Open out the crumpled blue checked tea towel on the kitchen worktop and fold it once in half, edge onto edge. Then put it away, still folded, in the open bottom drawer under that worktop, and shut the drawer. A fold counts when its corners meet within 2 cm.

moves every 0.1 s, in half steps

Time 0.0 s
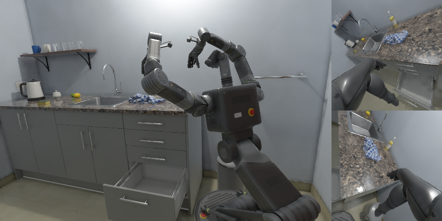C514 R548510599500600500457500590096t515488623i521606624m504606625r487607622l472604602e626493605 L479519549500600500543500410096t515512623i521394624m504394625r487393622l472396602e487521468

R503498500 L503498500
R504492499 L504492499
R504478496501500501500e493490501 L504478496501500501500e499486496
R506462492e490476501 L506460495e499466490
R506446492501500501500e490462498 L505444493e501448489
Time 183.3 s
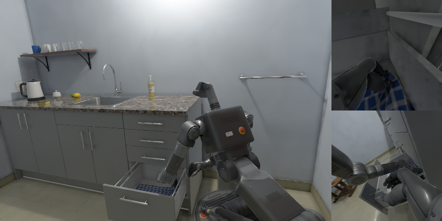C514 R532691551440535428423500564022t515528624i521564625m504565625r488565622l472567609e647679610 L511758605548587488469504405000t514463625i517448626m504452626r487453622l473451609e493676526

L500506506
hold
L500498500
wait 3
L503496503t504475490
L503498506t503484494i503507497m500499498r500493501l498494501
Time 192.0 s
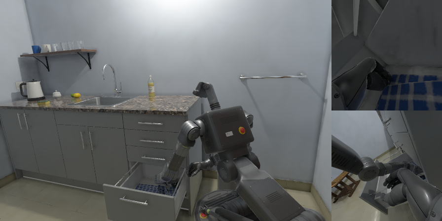C514 R532691551440535428423500564022t515528624i521564625m504565625r488565622l472567609e647679610 L510762615529592527419538456000t514457624i521449626m504448624r488452622l472450609e498678541

L522498485t504481492
L521498484t504481492
L522498483i495507497m501505498
L522498483
L522496485i496508496e514506482
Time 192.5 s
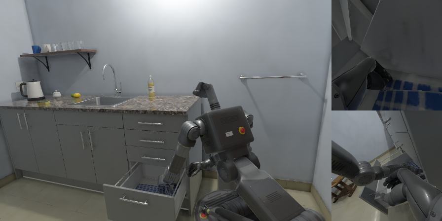C514 R532691551440535428423500564022t515528624i521564625m504565625r488565622l472567609e647679610 L515762611529592527419538456000t512452622i521455624m504447626r488453621l472451609e499679534

L516496488t504496499i499500500m500503499r500496500l500496500e512506486
Lt503502500i502496501m500501499
Lt503502500m500501499
Lt503502500i502496501
Lt502501500
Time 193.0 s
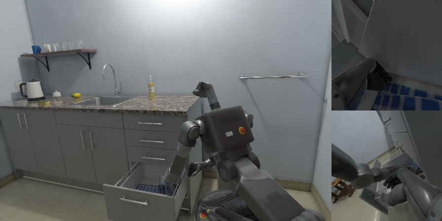C514 R532691551440535428423500564022t515528624i521564625m504565625r488565622l472567609e647679610 L517762610529592527419539456000t511455622i521455624m504446626r488449621l472448609e501680532

L500496500i502496502m500501500
L497484500
L493472501
L483468505i501496501
L474474507499500501500t501502500
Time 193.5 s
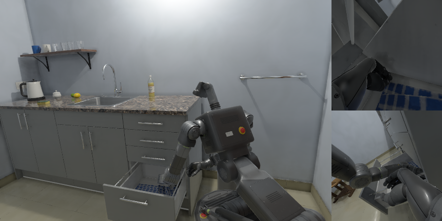C514 R532691551440535428423500564022t515528624i521564625m504565625r488565622l472567609e647679610 L515758610529592527419538456000t512454622i523453624m503446626r488449621l472448609e499679530

L458484511497498503500
L450492513497498506500i501498501
L443496514497496506500
L444496513497496506500
L447496513497496506500t500496499i499502499m500502499
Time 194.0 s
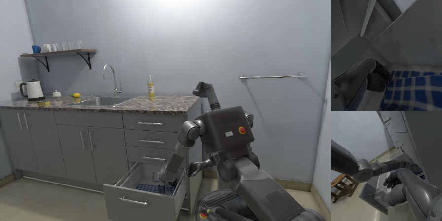C514 R532691551440535428423500564022t515528624i521564625m504565625r488565622l472567609e647679610 L503757613525594525419534453000t513456622i524450626m503447626r488449621l472448609e494677534

L454498512t501489496i499506497m500504498
L466502510498498504500t501488496i499507498m501504498
L480508505t500498500i499501500m501502499
L489512502t499503501i499499501m501501500
L493516501m500501500
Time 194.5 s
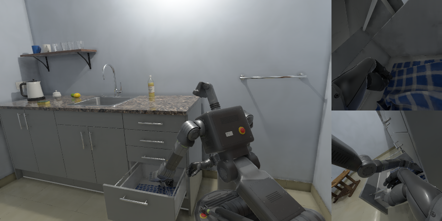C514 R532691551440535428423500564022t515528624i521564625m504565625r488565622l472567609e647679610 L496758615523594524419532451000t513454622i524450626m504447626r488449621l472448609e492675540

L493514501t500501500
L499514499m500501499
L507508496
L519502494
L526498490
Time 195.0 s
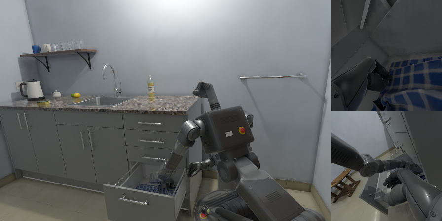C514 R532691551440535428423500564022t515528624i521564625m504565625r488565622l472567609e647679610 L497762614523594524419532451000t512455622i523451625m504447625r488449621l472448609e493675543

L529498490
L530498489i499500500
L530496491
L529496490m500502499
L530496491
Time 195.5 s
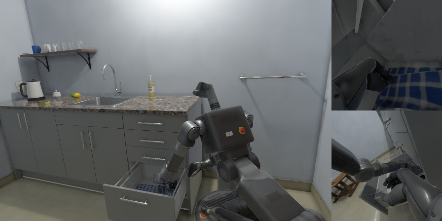C514 R532691551440535428423500564022t515528624i521564625m504565625r488565622l472567609e647679610 L504762612522594524419532451000t512455622i523450626m504447625r488449621l472448609e495677536

L529498490
L530498489
L529498490
L524498491
L516496496
